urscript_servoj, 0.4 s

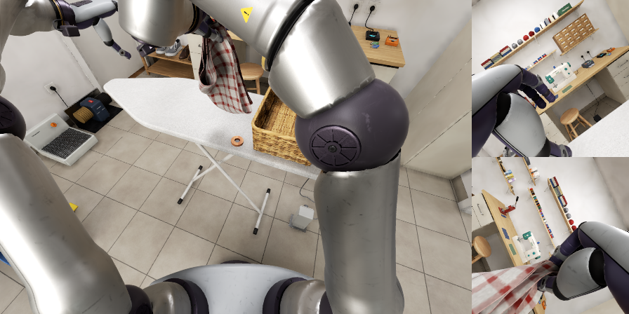R joints -51 39 51 99 -72 -142, 569 39 1248, 52 -47 -71, 85 16 51, 0, tips 19 42 138, 23 60 139, 5 57 140, -12 53 134. L joints 4 28 47 30 54 -51, 661 298 1194, 42 -30 -85, -74 44 -52, 70, tips 17 -8 137, 26 -94 138, 5 -95 138, -16 -95 134. Camera 44 0 1436, 61 0 -79, -1 -100 0
servoj([-0.8913, 0.6831, 0.8938, 1.7266, -1.2621, -2.4734]) # right
rq_move(255) # right
set_thumb([0.019, 0.042, 0.138]) # right
set_index([0.023, 0.060, 0.139]) # right
set_middle([0.005, 0.057, 0.140]) # right
set_ring([-0.012, 0.053, 0.134]) # right
servoj([0.0715, 0.4870, 0.8119, 0.5186, 0.9454, -0.8941]) # left
rq_move(85) # left
set_thumb([0.017, -0.008, 0.137]) # left
set_index([0.026, -0.094, 0.138]) # left
set_middle([0.005, -0.095, 0.138]) # left
set_ring([-0.016, -0.095, 0.134]) # left

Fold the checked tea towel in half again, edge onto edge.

servoj([-0.9078, 0.7093, 0.8294, 1.7092, -1.3365, -2.5817]) # right
set_thumb([0.023, 0.087, 0.113]) # right
set_index([0.021, 0.032, 0.126]) # right
set_middle([0.005, 0.039, 0.130]) # right
rq_move(86) # left
set_index([0.027, -0.095, 0.138]) # left
